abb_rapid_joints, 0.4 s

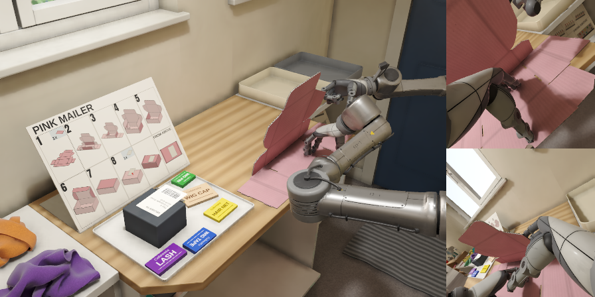R joints 38 80 -41 108 -44 16 -153, 614 -204 959, 7 96 -26, 100 -7 0, 69, tips 9 -10 133, 17 103 136, 6 47 80, -11 43 71. L joints 76 25 -65 118 47 -99 85, 562 -88 820, -3 2 -100, -97 24 4, 104, tips 9 10 133, 25 -112 135, 7 -113 135, -11 -114 132. Torso joints 506. Base. Camera 169 1100 1591, 48 -71 -52, -83 -56 0
T_ROB_R: MoveAbsJ [38.1,79.7,-40.6,108.4,-43.6,15.6,-153.4], vmax, fine, tool0;
T_ROB_R: g_MoveTo 69.3;
T_ROB_R: Set_thumb [8.7,-10.4,132.9];
T_ROB_R: Set_index [16.9,103.3,136.5];
T_ROB_R: Set_middle [6.5,47.0,80.4];
T_ROB_R: Set_ring [-10.7,43.3,71.3];
T_ROB_L: MoveAbsJ [75.9,25.3,-65.3,118.1,47.3,-98.8,84.8], vmax, fine, tool0;
T_ROB_L: g_MoveTo 103.7;
T_ROB_L: Set_thumb [8.8,9.6,133.1];
T_ROB_L: Set_index [25.1,-112.2,135.0];
T_ROB_L: Set_middle [6.6,-112.7,135.1];
T_ROB_L: Set_ring [-11.5,-113.7,131.6];
Set_torso [506.4];
Set_base [0.0,0.0,0.0];

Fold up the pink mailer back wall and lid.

T_ROB_R: MoveAbsJ [34.6,81.2,-37.8,111.8,-45.7,14.6,-151.2], vmax, fine, tool0;
T_ROB_R: g_MoveTo 68.5;
T_ROB_R: Set_thumb [8.9,-10.5,132.9];
T_ROB_R: Set_index [16.6,101.9,136.7];
T_ROB_R: Set_middle [6.5,47.0,80.5];
T_ROB_R: Set_ring [-10.7,43.4,71.0];
T_ROB_L: MoveAbsJ [75.6,25.0,-64.6,117.0,50.3,-98.9,84.2], vmax, fine, tool0;
T_ROB_L: g_MoveTo 90.0;
T_ROB_L: Set_thumb [8.4,9.7,133.1];
T_ROB_L: Set_index [25.0,-112.0,134.5];
T_ROB_L: Set_middle [6.3,-93.1,137.3];
T_ROB_L: Set_ring [-11.4,-113.7,131.6];
Set_torso [502.0];
Set_base [-0.2,0.0,0.0];
